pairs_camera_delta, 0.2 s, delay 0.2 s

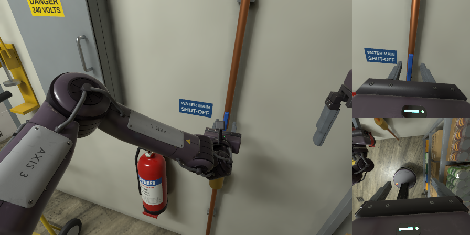R 312 46 320, 0 85 52, 95 17 -28, 110. L 174 24 671, 33 -50 80, 95 17 -28, 49. Camera 1503, 0 -85 -53

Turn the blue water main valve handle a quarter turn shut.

R: position x=+0 y=+0 z=+0 | L: position x=+10 y=-17 z=+32 rotation rx=+0.0 ry=+0.0 rz=+0.1 grip=-9
